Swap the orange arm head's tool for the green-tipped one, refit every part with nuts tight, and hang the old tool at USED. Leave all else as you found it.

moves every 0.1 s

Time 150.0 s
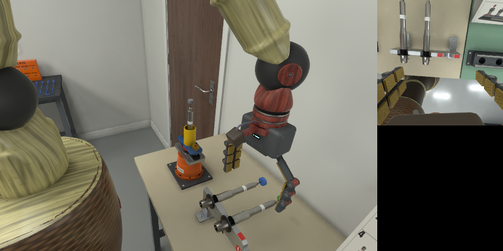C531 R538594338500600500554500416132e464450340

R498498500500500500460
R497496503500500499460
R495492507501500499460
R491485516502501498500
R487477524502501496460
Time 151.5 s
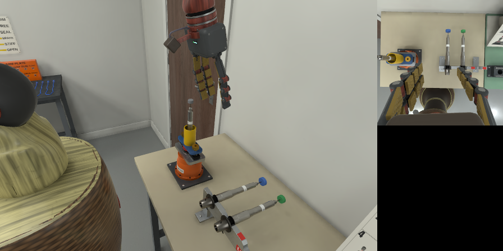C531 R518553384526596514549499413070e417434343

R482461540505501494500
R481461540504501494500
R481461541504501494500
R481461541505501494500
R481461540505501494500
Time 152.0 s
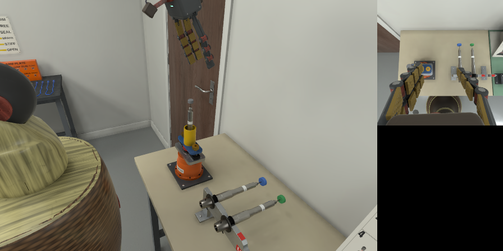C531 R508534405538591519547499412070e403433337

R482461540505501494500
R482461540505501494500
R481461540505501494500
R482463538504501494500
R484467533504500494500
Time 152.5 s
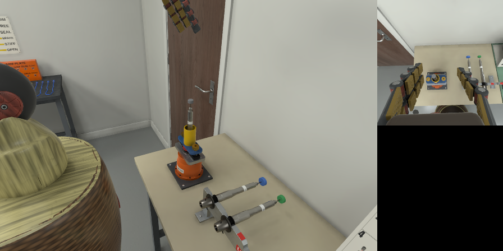C531 R499515426548584523544499410070e401433330

R488475525503500496500
R492483516502500497500
R496490508
hold
R499497498501500500500
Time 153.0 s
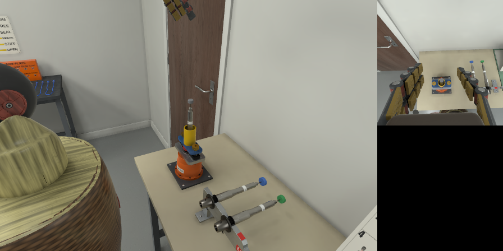C531 R496509433552582525544499410070e403433330

hold
hold
hold
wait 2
R500498497
hold
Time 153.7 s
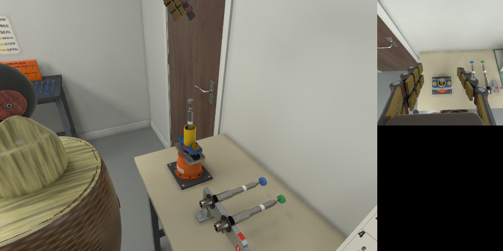C531 R496509432552582525544500410070e403433330

hold
R499498497
hold
hold
R500500498
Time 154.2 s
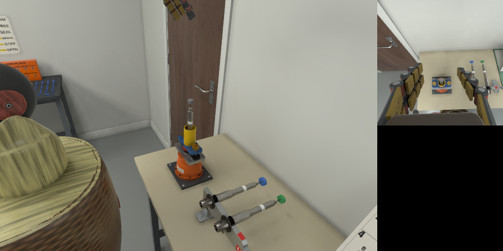C531 R496509432552582525544500410070e402433329

R500503498e501504502
R500508498e501509502
R500512498e501514501
R499514498e501517501
R499518498e501519501
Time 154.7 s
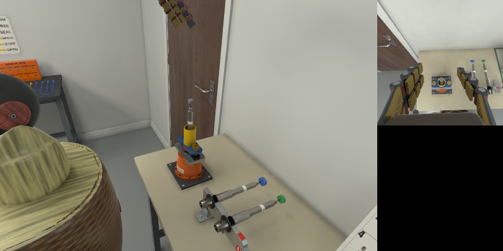C531 R496515432552582525544500410070e402438330

R499521498e501520502
R500525498e502520503
R500522498e501520502
R500519498e501520502
R500517498e501520501
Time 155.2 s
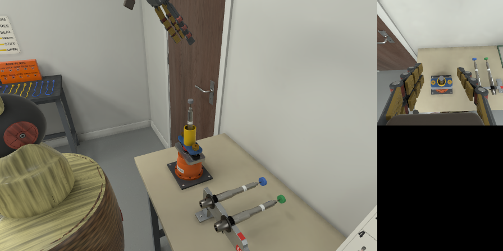C531 R496527432552582525544500410070e403448330

R499518498e501520502
R499518498e501520501
R499519499e501520502
R500519499e501520502
R500518498e501520502
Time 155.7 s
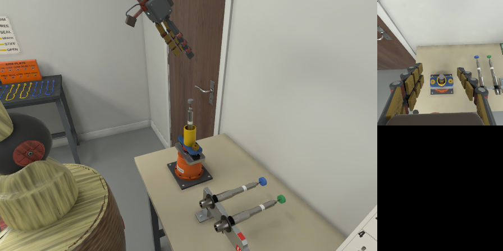C531 R496537432552582525544500410070e403459330

R500517498e500520501
R499518498e501520501
R499518498e501520501
R500519498e501520502
R500519498e501520502
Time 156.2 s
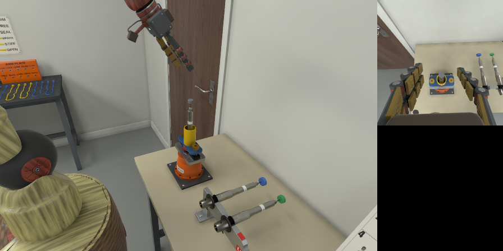C531 R496548432552582525544500410070e403469330

R500519498e501520502
R499519498e501520501
R499519498e501520501
R500517498e501520501
R500517499e501520502
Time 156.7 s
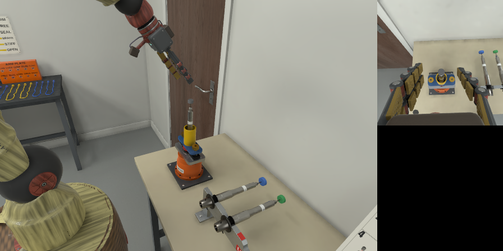C531 R496558432552582525544500410070e403480330

R500518499e501520502
R499519498e501520501
R500518498e500520501
R499518498e501520501
R500520498e501520502
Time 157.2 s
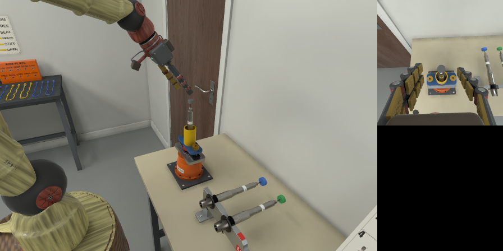C531 R496569432552582525544500410070e403490330

R500520498e501520502
R500518498e501520501
R499518499e501520501
R499518499e501520501
R500519498e501520502
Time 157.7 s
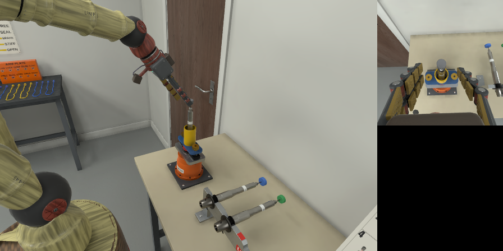C531 R496579432552582525544500410070e403500330

R500518498e501519501
R500518498e501519501
R499517499e501519501
R499517498e501519501
R500516498e501518501
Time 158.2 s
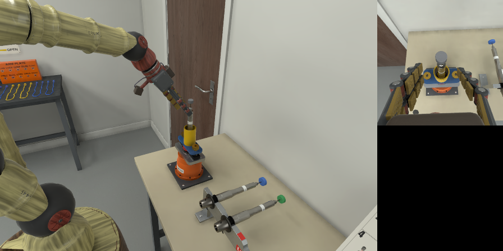C531 R496589432552582525544500410070e403510330

R500517498e501518501
R500517499e501518502
R499516499e501518501
R500512499e500518500
R500507498e500515500
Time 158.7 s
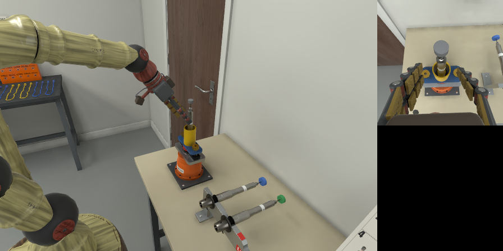C531 R496597432552582525544500410070e403520330

R500504498e500510500
Re501503501
hold
hold
hold
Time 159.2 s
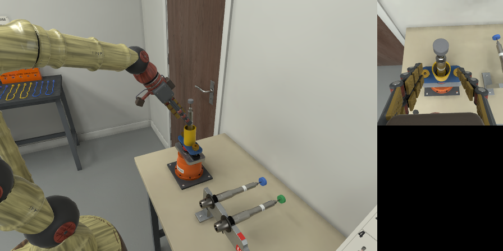C531 R496598432552582525544500410070e403522330

hold
R499502498
R500506497
R501513497501500501500
R502518498
R505522499
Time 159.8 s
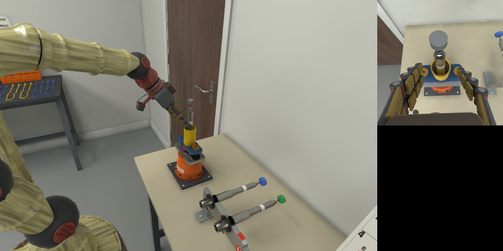C531 R496603432551582526544501410070e403522331

R508523501
R510522503
R510518504
R508513503
R506508502
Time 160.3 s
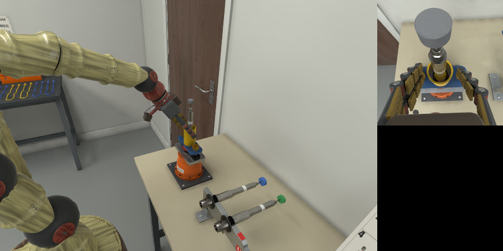C531 R501614434551582525544501410070e407522337

R504504500
R502502499
R501501499
hold
hold
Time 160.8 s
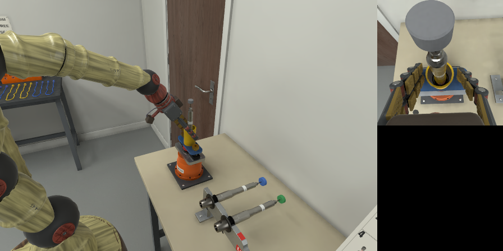C531 R503616434551582526544501410070e408523338

hold
R499498498500500500466
hold
hold
R500499499
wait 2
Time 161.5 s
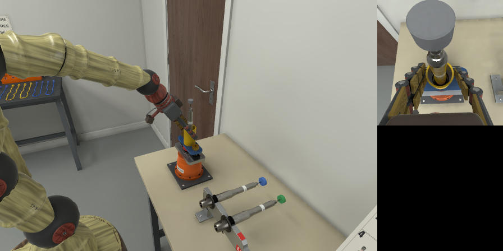C531 R503616434551582525544500410054e408523338

hold
hold
hold
hold
R500497499
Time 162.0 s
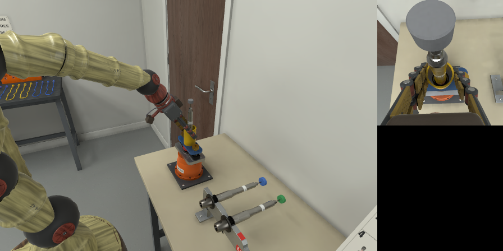C531 R503616434551582525544501410047e408523338

R500495499
R499490498
R499482498
R500469498
R500457499
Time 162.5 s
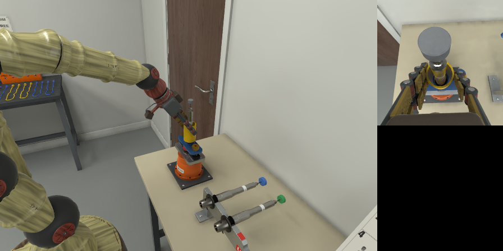C531 R503610434551582526544501410047e407522337

R500446499
R500438499
R500433498
R500432498
R498436498
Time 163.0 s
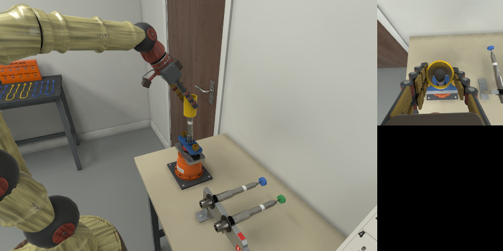C531 R502579434551582526544501410047e404521333

R495442496500501500500
R488458493
R480478488501502499500
R474503485501503499500
R470526483500503500500
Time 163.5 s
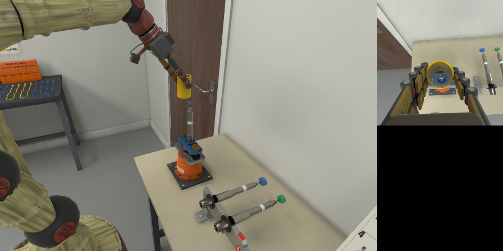C531 R495563430552582525542501409047e401521327

R473545485499503501500
R480556489500504501500
R486561492500504501500
R488563493500503501500
R488563492500503500500
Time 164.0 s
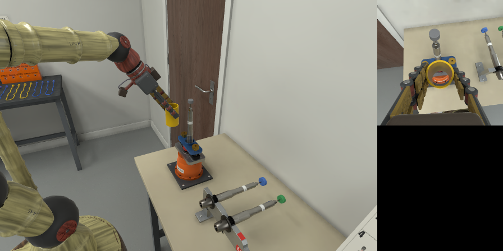C531 R485592426553582521536501407047e399524320

R488563492500503500500
R489564492500503500500
R489564493500503501500
R489564493500504501500
R489563494501504500500
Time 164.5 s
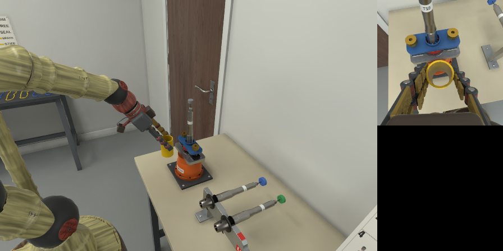C531 R479625423555582517529500404047e403525324

R490560494501503500500
R491554494e512505525
R494545495500501501500e510503526
R496535497
R498524498
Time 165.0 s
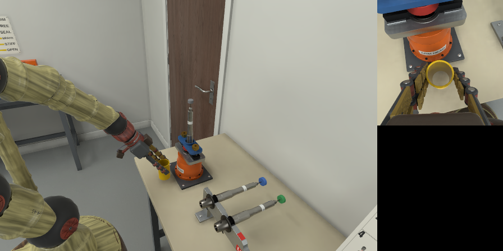C531 R476652421555582515525500403047e408528336

R499514499
R499507498501500500500
R500503499
R500501499
hold
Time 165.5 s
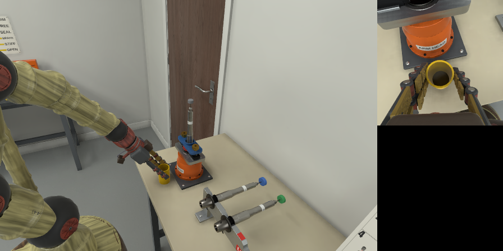C531 R476657421555582515525501403047e409529339

hold
R500499498500500500515
hold
hold
hold
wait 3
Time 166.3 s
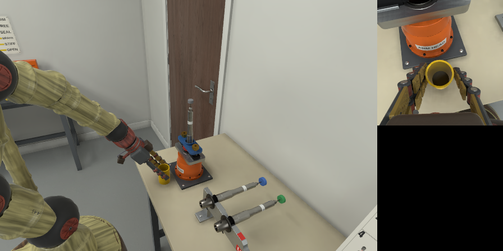C531 R476657421555582515525501403057e409529339

hold
hold
hold
R499497499
R497495499
R493490497
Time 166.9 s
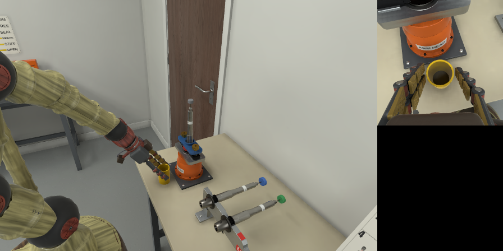C531 R475656421555582515525501403062e409529339

R488482495
R483473494
R479467493
R481469493
R485476495
